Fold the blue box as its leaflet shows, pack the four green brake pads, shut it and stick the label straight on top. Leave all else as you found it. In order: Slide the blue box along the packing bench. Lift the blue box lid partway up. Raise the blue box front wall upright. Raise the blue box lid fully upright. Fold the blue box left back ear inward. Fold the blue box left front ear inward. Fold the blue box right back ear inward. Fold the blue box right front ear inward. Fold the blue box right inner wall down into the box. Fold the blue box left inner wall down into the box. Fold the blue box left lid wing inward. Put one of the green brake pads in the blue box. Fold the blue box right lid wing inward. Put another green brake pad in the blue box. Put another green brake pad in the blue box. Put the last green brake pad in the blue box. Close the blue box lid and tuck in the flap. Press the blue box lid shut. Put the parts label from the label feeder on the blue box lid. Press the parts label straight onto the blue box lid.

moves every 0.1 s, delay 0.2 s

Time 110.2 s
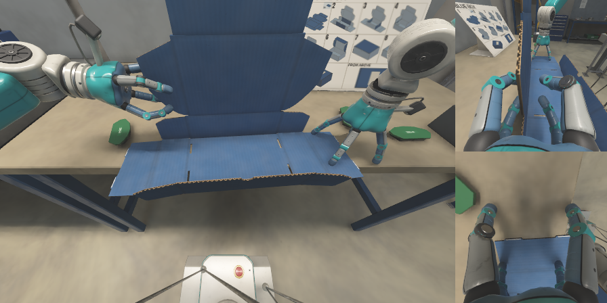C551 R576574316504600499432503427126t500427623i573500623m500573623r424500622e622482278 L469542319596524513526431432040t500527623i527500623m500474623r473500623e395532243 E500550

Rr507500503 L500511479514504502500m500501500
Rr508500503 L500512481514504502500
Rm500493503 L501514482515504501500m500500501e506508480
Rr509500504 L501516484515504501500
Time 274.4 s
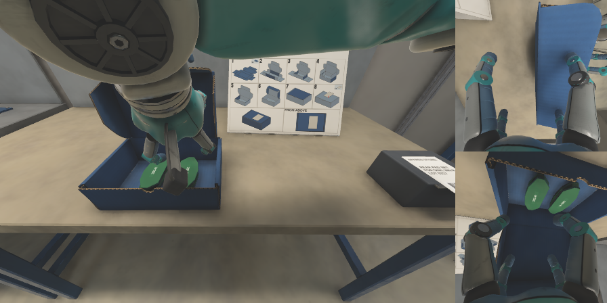C537 R481535307485576564416456532090t500448623i552500623m500552623r448500623e556490294 L464509341501600499571499430126t500572623i573500623m500427623r426500623e411463293 E500536

R527502493489490490500
R527501494491489491500
R527500496493488492500e526489502 Lt500498501
R527500498494486492500
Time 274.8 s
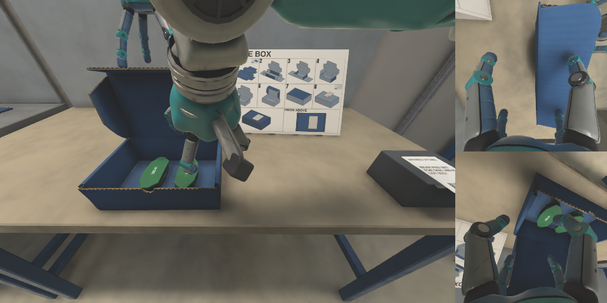C537 R493536304489587548407474525090t500448623i552500623m500552623r448500623e567488296 L464509341501600499571499430126t500572623i573500623m500427623r427500623e411463293 E500536

R527500499495485492500 Lr504500501
R527499498496485492500 Lt500499501
R527499498496485492500 Lr504500502
R527499499495485492500
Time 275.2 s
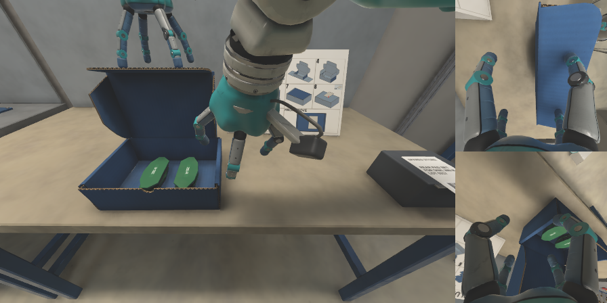C537 R505537303490592538401487505090t500448623i552500623m500552623r448500623e579483296 L464509341501600499571499430126t500572624i573500623m500427623r427500623e411463293 E500536

R527499499495485493500 Lr504500501
R527499498495485493500 Lt500499500r504500501
R528500498496484493500
R528500500497484493500 Lt500499500r503500501
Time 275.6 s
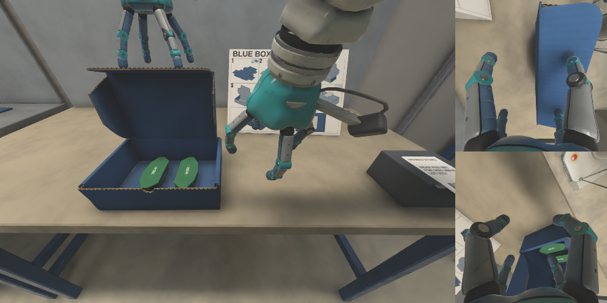C537 R517538303493595530402498482090t500448623i552500623m500552623r448500623e591479295 L464509341501600499571499430126t500572624i573500623m500427623r428500623e411463292 E500536

R528501501497484493500
R528501502497484494500
R528501502497484495500
R528502503497483495500
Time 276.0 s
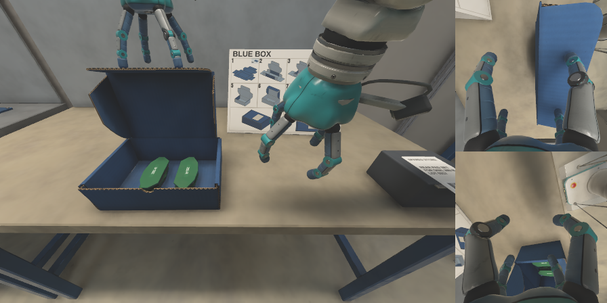C537 R529539303497597524409507459090t500448623i552500623m500552623r448500623e601474291 L464509341501600499571499430126t500572623i573500623m500427623r428500623e411463292 E500536

R528502503497483495500 Lt500499500r502500501
R528501503497484495500 Lt500500499
R522500501498487496500
R510499500
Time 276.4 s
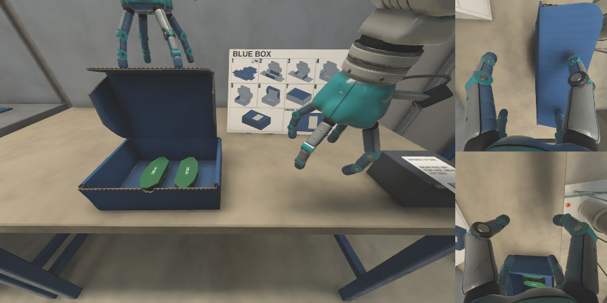C537 R542540304498598519423511437090t500448623i552500623m500552623r448500623e612471286 L464509341501600499571499430126t500572623i573500623m500427623r428500623e411463292 E500536

hold
hold
hold
hold
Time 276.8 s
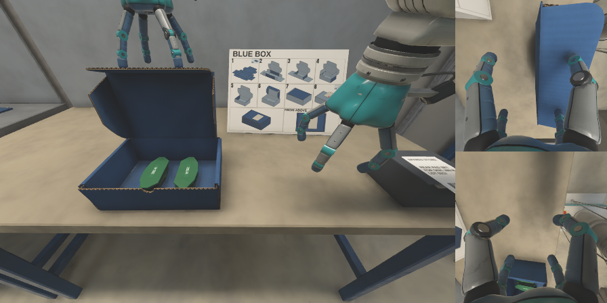C537 R546540305499598517429512430090t500448623i552500623m500552623r448500623e616470284 L464509341500600499571499430126t500572622i573500623m500427623r427500623e411463293 E500536

L499502495t500501501
L499503489501499500500
L499504487501498500500t500500501
L499504488r503500501
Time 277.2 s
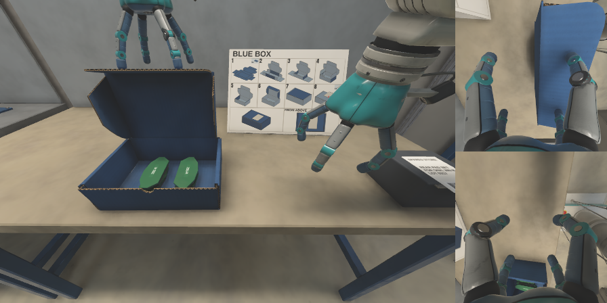C537 R546540305499598517429512430090t500448623i552500623m500552623r448500623e616470284 L464510340500600499571499430126t500573623i573500623m500427623r427500623e410463292 E500536

L500504488502499500500
L500505488503500499500
L500505488504500499500
L500505488t500498500
